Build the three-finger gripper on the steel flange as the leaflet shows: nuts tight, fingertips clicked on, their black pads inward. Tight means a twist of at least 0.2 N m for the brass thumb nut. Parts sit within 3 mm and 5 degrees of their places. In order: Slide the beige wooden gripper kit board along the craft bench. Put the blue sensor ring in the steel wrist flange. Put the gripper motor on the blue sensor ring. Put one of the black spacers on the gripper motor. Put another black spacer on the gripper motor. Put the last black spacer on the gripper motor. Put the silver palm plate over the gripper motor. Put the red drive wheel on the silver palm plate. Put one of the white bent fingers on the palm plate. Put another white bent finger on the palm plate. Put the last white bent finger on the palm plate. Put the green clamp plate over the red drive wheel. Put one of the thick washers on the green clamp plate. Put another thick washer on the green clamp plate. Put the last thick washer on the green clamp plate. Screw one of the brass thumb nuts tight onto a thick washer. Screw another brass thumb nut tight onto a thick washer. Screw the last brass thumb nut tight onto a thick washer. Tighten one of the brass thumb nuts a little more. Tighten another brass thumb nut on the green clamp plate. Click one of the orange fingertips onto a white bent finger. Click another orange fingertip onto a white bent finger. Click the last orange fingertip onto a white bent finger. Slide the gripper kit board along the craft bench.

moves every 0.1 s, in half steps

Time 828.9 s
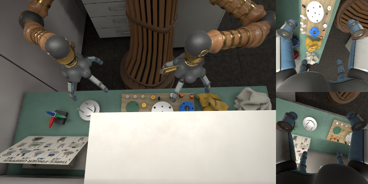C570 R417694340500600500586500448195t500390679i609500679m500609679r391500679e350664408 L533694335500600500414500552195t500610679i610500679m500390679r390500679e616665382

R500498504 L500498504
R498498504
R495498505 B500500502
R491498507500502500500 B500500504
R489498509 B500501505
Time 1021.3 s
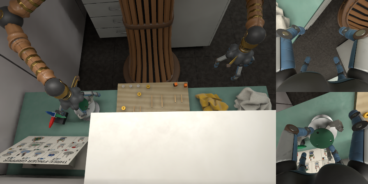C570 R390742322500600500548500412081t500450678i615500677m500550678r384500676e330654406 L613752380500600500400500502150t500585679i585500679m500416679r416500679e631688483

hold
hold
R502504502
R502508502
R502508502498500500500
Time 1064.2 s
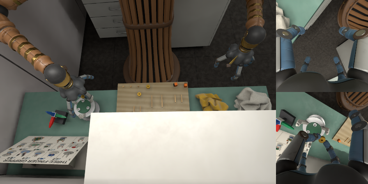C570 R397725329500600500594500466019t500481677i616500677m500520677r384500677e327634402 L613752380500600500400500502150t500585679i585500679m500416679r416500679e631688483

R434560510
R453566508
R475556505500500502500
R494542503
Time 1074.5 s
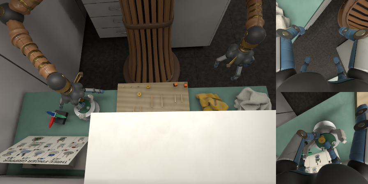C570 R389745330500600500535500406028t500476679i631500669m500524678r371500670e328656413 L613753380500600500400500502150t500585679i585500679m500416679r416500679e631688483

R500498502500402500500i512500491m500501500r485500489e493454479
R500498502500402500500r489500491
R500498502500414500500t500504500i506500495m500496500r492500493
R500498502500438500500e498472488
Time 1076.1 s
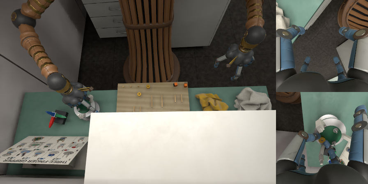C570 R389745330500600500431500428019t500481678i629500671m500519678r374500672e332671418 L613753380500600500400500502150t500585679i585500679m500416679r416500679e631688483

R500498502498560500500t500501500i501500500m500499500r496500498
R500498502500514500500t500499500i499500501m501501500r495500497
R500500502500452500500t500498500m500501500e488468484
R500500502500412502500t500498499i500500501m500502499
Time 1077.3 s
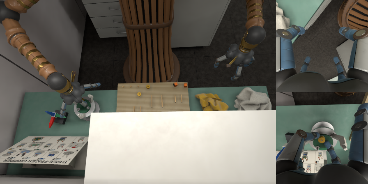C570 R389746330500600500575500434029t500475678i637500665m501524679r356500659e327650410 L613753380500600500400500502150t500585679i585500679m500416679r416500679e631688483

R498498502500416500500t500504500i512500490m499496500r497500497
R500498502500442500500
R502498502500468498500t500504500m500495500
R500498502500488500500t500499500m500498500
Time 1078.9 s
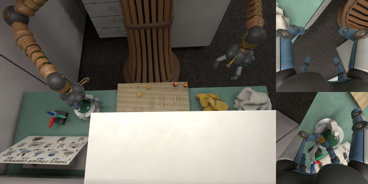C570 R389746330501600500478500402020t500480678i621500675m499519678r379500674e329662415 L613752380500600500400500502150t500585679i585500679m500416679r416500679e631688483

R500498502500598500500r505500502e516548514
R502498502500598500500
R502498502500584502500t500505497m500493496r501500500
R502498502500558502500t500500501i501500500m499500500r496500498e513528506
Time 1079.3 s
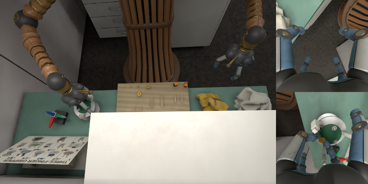C570 R389746330500600500422500438021t500480678i620500676m499520678r382500676e333673419 L613752380500600500400500502150t500585679i585500679m500416679r416500679e631688483

R502498502500508500500t500499500m500501500
R500498502498446500500t500498500m500501500
R500500502498408500500t500498499i499500500m501501499r499500500e480448483
R500498502500400500500t500498500m500502500
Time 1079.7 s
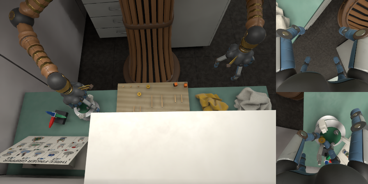C570 R389746330500600500447500415025t500478678i620500676m499522678r379500674e331668417 L613752380500600500400500502150t500585679i585500679m500416679r416500679e631688483

R500498502500402500500t500499500
R500498502500402500500i505500497r496500498e485448478
R500498502500402500500t500499500i514500492m500502500r487500492
R500498502500402500500i516500490m501502500r484500490
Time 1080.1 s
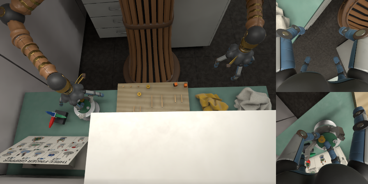C570 R389746330500600500529500404028t500476678i629500671m499524678r370500670e328657413 L613753380500600500400500502150t500585679i585500679m500416679r416500679e631688483

R500498502500402500500t500498500i515500489r485500489e492456481
R500498502500402500500t500499501i512500490r488500491
R500498502500402500500i510500492r491500493e494454481
R500498502500418500500t500504500m500496500
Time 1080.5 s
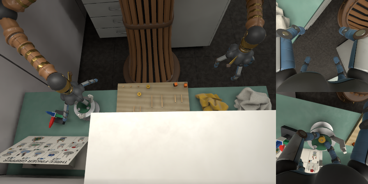C570 R389746330500600500586500450030t500475679i644500659m500525678r355500658e326647409 L613752380500600500400500502150t500585679i585500679m500416679r416500679e631688483

R500498502500444500500t500505500
R500498504500496500500t500505500i501500499m500496500
R500498502500558500500t500499500m500496500e501524510
R500500502500592498500t500502499m500498499
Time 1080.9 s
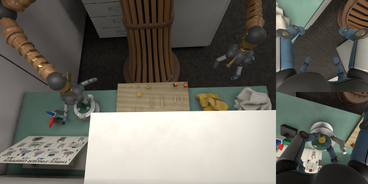C570 R389746330500600500579500438023t500478679i646500657m500521679r355500659e326646409 L613753380500600500400500502150t500585679i585500679m500416679r416500679e631688483

R500500502500598498500t500506497i497500503m500492496r501500500e506544517
R500498502500598500500t500511495i492500506m500487493r505500504
R500498502500600502500t500511494m499485491r508500506
R502498502500598500500i492500506r507500505e510542513
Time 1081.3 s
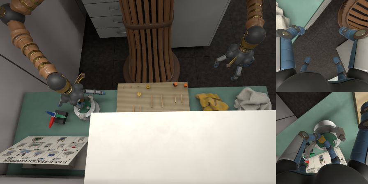C570 R389746330500600500523500403019t500481678i639500663m501520678r364500666e328657413 L613752380500600500400500502150t500585679i585500679m500416679r416500679e631688483

R500498500500598500500i492500506m498485492r504500503
R500498502500598500500i492500505r501500501
R500496502500598502500t500511495i492500505e516550516
R500498502500598502500t500510495i492500505m499486493
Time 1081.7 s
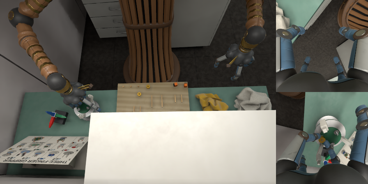C570 R389746330500600500442500419019t500480679i629500670m501519678r370500670e331668417 L613752380500600500400500502150t500585679i585500679m500416679r416500679e631688483

R500498502500582500500t500505498i499500501m499493497r501500500e517540510
R500498502498556500500t500500499i505500497m500500499
R500498502498502502500t500499500m500501500
R502498502500440500500t500499499m500502499r499500500
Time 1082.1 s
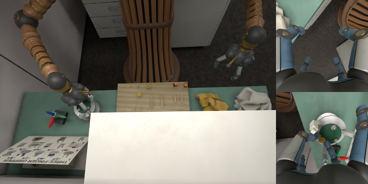C570 R389746330500600499421500438022t500479679i631500669m501521678r372500671e333673419 L613752380500600500400500502150t500585679i585500679m500416679r416500679e631688483

R500500502500406500500t500498500i501500499m500502500e480446479
R500500502500398500500t500497500
R500498502500400500500m500501500
R500498502500402500500e487450478
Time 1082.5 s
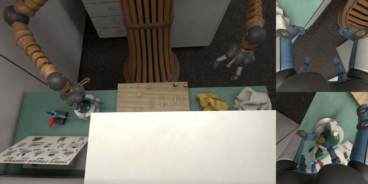C570 R389746330500600500494500400027t500476679i632500668m501523678r371500671e329662415 L613753380500600500400500502150t500585679i585500679m500416679r416500679e631688483

R500498502500402500500t500499500i506500496m500501500r493500495
R500498502500402500500i509500494m499502500r491500493
R500498502500402500500i509500493e493454479
R500498502500402500500i508500494m500502501r492500493
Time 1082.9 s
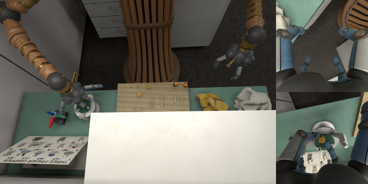C570 R389746330500600500564500424029t500475679i641500662m500524678r363500665e327651411 L613753380500600500400500502150t500585679i585500679m500416679r416500679e631688483

R500496502500404500500t500501500i506500495m500501501r490500492
R500498502500422500500t500504500m500496500e496464485
R500498502500448498500t500504500m500495500
R500498502500472498500t500505500m500495500
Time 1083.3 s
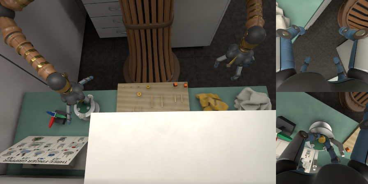C570 R389746330500600500594500466024t500478679i645500658m500522679r354500657e326644408 L613753380500600500400500502150t500585679i585500679m500416679r416500679e631688483

R500498502t500499500m500495500
Rt500503498i499500501m500495497r501500501
Rt500508496i494500505m500490494r504500504
Rt500512494i492500506m500485491r508500507
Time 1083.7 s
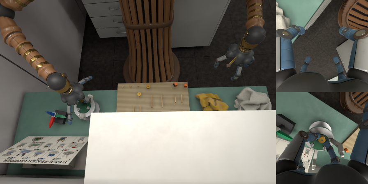C570 R389746330501600500595499467021t500479679i642500661m500520678r356500660e326643408 L613753380500600500400500502150t500585679i585500679m500416679r416500679e631688483

R500498502500530500500i492500506r509500507
R500498502500572500500i492500506m500485492r509500507
R500498502500594500500i492500505r508500506e504536513
R502498502500598500500i492500505r508500505
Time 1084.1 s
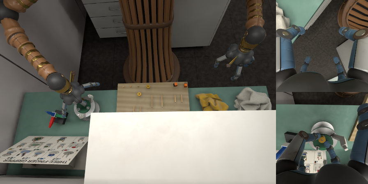C570 R389746330501600500564500423021t500480678i632500668m501520678r367500668e327649410 L613752380500600500400500502150t500585679i585500679m500416679r416500679e631688483

R502498502500598500500i492500505r507500505
R502498502500598500500i493500504m499485492r506500504e510544513
R502498502500598500500i493500504r505500503
R502498502500598500500i493500504r501500500
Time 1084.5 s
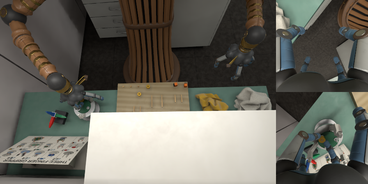C570 R389746330501600500493500400021t500480678i623500673m500520678r375500673e329659414 L613752380500600500400500502150t500585679i585500679m500416679r416500679e631688483

R502498502500598500500i494500503r501500500e514548514
R500498502500598500500i494500503r502500501
R502498502500598500500t500510495m499486493r504500502e519548512
R502498502500580500500t500504498i500500501m499494497r501500501
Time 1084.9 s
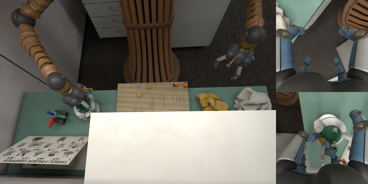C570 R389746330501600500427501431021t500480678i617500676m500520679r377500674e332670418 L613752380500600500400500502150t500585679i585500679m500416679r416500679e631688483

R500498502500552502500t500499500i503500499m499500500r498500499
R500498502500496502500m500501500
R502498500500438500500t500499500m500502500e486464486
R502500502500408500500t500498499i501500499m500502499
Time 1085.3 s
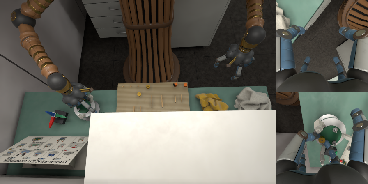C570 R389746330500600500440500420025t500478679i620500675m500522679r375500673e332670418 L613752380500600500400500502150t500585679i585500679m500416679r416500679e631688483

R500498502500400500500t500498500e480446479
R500498502500400500500t500498500i508500496m500502500r494500496
R498498502500402500500i515500491r487500491e484448484
R500498502500402500500t500499500i519500488r486500490
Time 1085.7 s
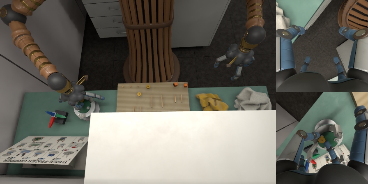C570 R389746330500600500513500401029t500476678i631500669m500524678r366500667e328659414 L613752380500600500400500502150t500585679i585500679m500416679r416500679e631688483

R500498502500402500500i515500489m500501500r487500490
R500498502500402498500i510500492r491500493e492454481
R500498502500402500500i506500495
R500498502500404500500i504500497m500500501r497500497
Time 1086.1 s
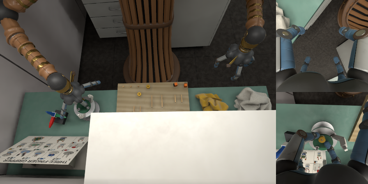C570 R389746330500600500578500437030t500475678i645500658m500525678r355500658e327648409 L613752380500600500400500502150t500585679i585500679m500416679r416500679e631688483

R500498502500422500500t500504501i502500498m500496501r499500499e498466484
R500498502500448500500
R500498504500502500500t500505500m500494500
R500498502500562498500t500502499m500497499
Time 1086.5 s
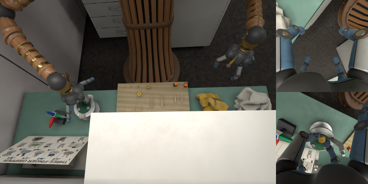C570 R389746330500600500588500452022t500479680i641500662m500521680r356500660e326644408 L613753380500600500400500502150t500585679i585500679m500416679r416500679e631688483

R500498502500594498500t500505497i503500498m500492496r500500499e504540515
R500500502500600500500t500509495i499500501m500487492r504500503
R500498502500598502500t500511494i495500504m499484491r507500506
R500498502500598500500i491500507m498485491r507500505e508542515
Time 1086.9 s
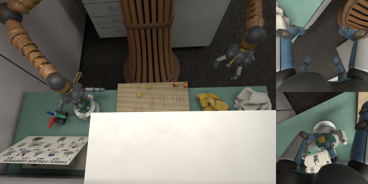C570 R389746330500600500531500405019t500480678i639500664m501519678r364500666e327654412 L613752380500600500400500502150t500585679i585500679m500416679r416500679e631688483

R502498502500598500500i491500506r505500504
R502498502500598500500i493500505m498485492r504500503
R500498502500598500500i492500505r506500504e514548516
R500496502500598500500i492500505r503500502
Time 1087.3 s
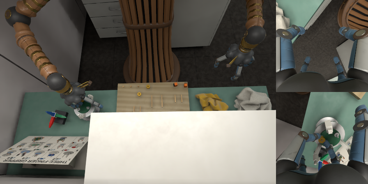C570 R389746330501600500457501410019t500481678i628500671m501519678r371500671e330664416 L613752380500600500400500502150t500585679i585500679m500416679r416500679e631688483

R500498502500598502500i495500503m499486493
R500498502500580502500t500504498i501500499m499494497r498500499e517538510
R500498502500552500500t500499500i505500497m499500500
R500498502500498500500t500499500m500501500
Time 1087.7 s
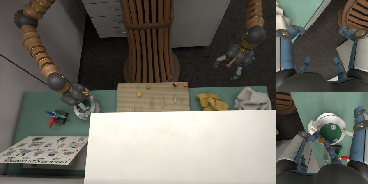C570 R389746330501600500419501442021t500479679i627500672m501520679r369500670e334673419 L613752380500600500400500502150t500585679i585500679m500416679r416500679e631688483

R502498502498438500500t500499500m500502500
R502498502498406502500t500498499m500502499e478446481
R500498502500400502500t500497499m500503499r499500499
R500498502500402500500t500498500
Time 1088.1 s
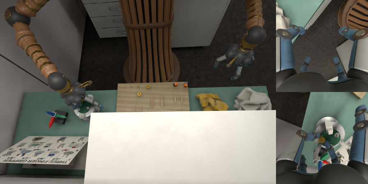C570 R389746330500600500475500403027t500476678i630500670m500523678r371500671e330664415 L613753380500600500400500502150t500585679i585500679m500416679r416500679e631688483

R500498502500402498500i502500499r497500498e486450482
R500498502500402500500t500499501i509500494m500501501r494500496
R500498502500402500500i510500492m500501501r487500490
R500498502500402500500i506500495r491500493e493454479
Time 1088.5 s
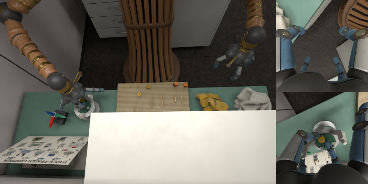C570 R389746330500600500549500413030t500475679i637500666m500525679r365500667e327653412 L613753380500600500400500502150t500585679i585500679m500416679r416500679e631688483

R498498502500402500500i505500496
R500498502500402500500t500501500i510500492m500499500r489500491
R500498502500422500500t500505500m500495500
R500498502500448500500t500505500e500474486
